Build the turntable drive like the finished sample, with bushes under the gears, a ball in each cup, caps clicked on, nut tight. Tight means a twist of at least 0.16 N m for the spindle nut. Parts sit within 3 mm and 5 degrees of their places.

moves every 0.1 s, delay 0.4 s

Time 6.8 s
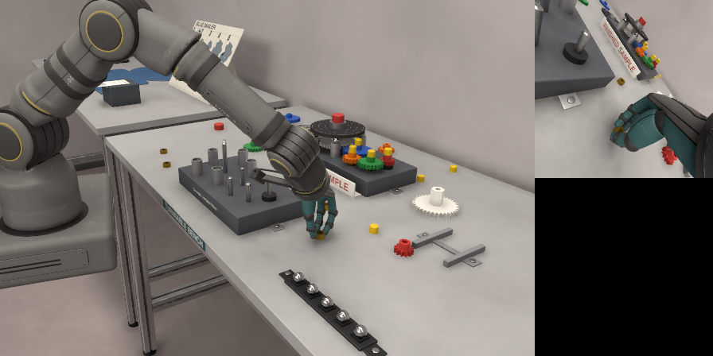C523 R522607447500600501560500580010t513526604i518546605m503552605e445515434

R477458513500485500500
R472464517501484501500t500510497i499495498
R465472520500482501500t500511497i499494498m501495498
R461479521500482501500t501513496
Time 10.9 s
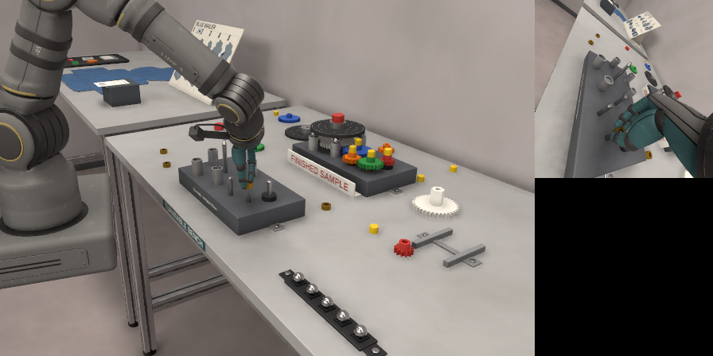C523 R488592466499600500512500599009t513526604i518545605m503552605e424500441

R501507500
R501507500
R500507500
R500508500
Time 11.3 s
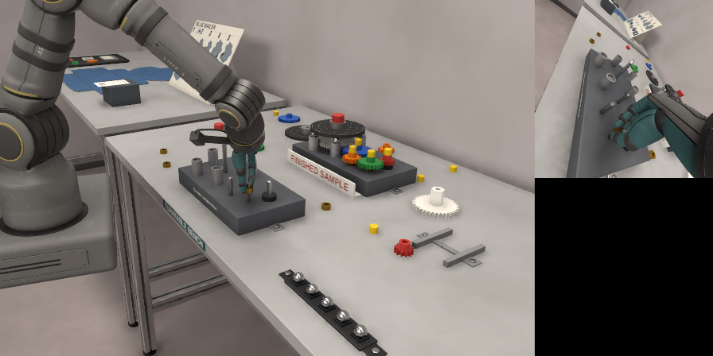C523 R488595466499600500512500599009t513526604i518545605m503552605e426501441

R500508500t500512496
R501508500
R501507500
hold
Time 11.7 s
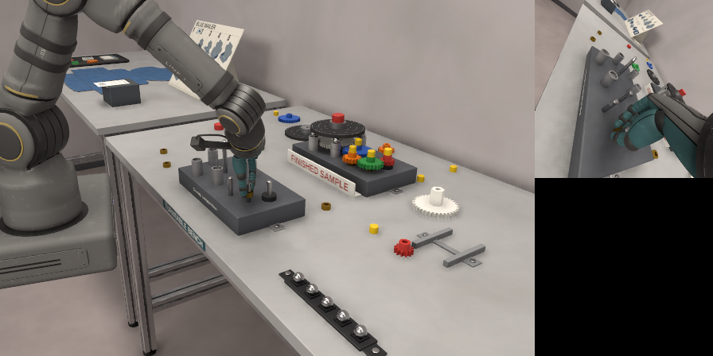C523 R488597466499600500512500599009t513526604i518545605m503552605e427502440

hold
hold
hold
Rt500506499i500498499m500497499
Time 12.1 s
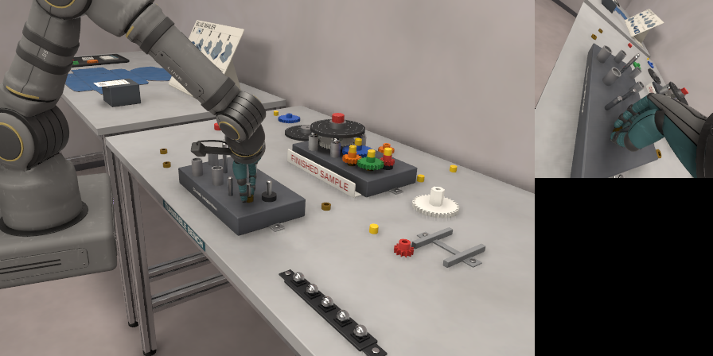C523 R488599466499600500512500599009t513526604i518545605m503552605e428502440

Rt500499500i500499500m500499500
Ri500501500m500501500
Rt500499500i500502500m500502500
Rt500499500i500503500m500503500
Rt500498500i500503500m500503500
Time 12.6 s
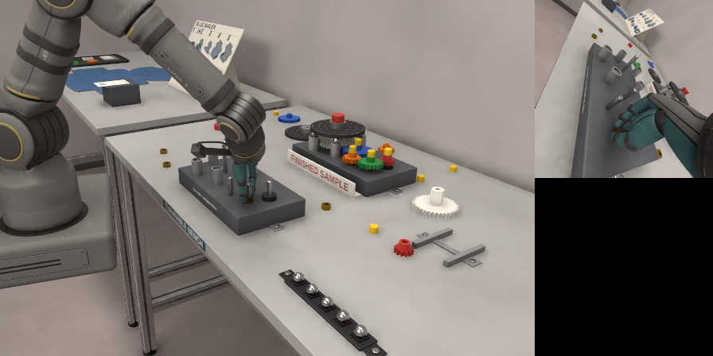C523 R488599466499600500512500599011t513525604i518546605m503552605e428502440

Rt500491500i500513500m500508500
Rt500488500i500517500m500512500
Rt500491500m500509500
hold
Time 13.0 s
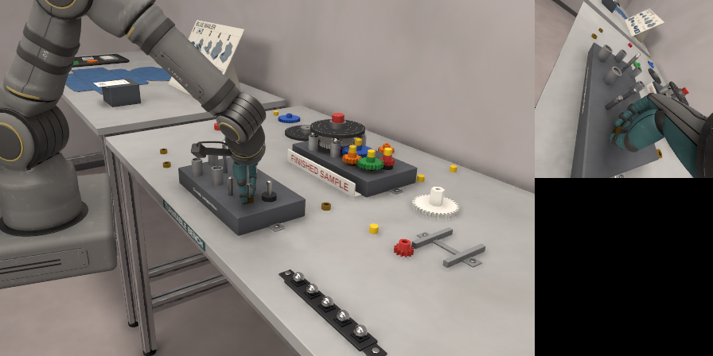C523 R488599466499600500512500599016t513523605i518549605m503555605e428502440

hold
Rm500501500
hold
hold
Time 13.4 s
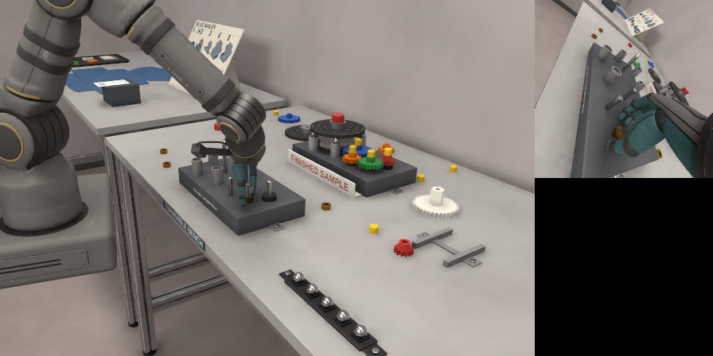C523 R488599466499600500512500599039t513513605i518565605m503565605e428502440

R500498500
R500494501
R500487501
R500478501
R502470500
R506462501500501500500
R514460503500505500500
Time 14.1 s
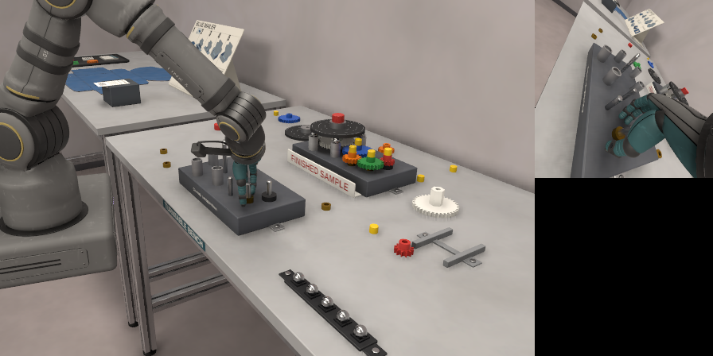C523 R488599466499600500512500599041t513512605i518565605m503566605e428502440

R524465507500511500500
R530475509500517500500
R534487510500521500500
R533495509501522500500
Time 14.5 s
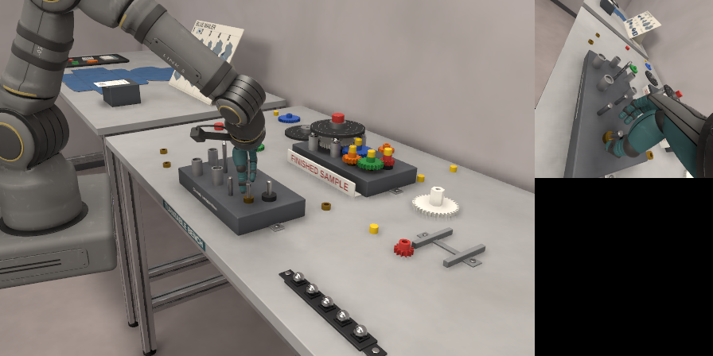C523 R489589466499600500513500599041t513512605i518565605m503566605e423500441

R532499509501523500500
R531500508500523499500
R531499508500523499500
R531499508500522499500
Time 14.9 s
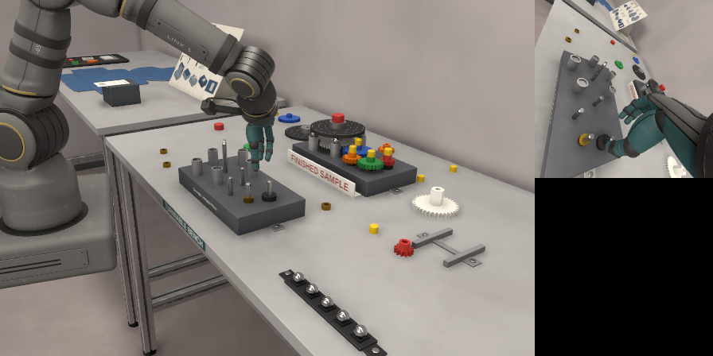C523 R498582469499600500530500595041t513512605i518565605m503566605e424500443

R530499508500522499500
R529499508500522499500
R528500508500522499500
R529501508500523499500
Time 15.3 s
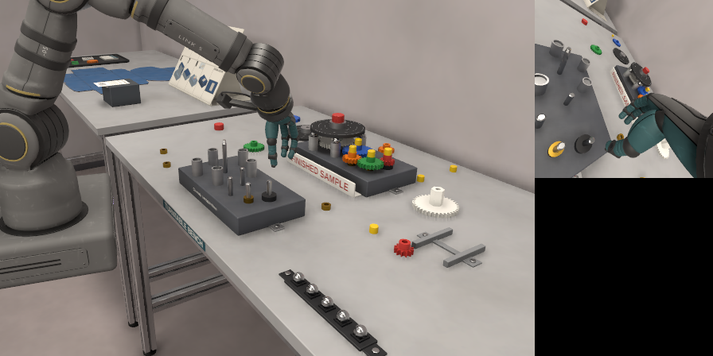C523 R508581472499600501553500585041t513512605i518565605m503566605e427501444

R529504508500523500500
R529508508500523500500
R527515508500522500500
R522522507500521499500
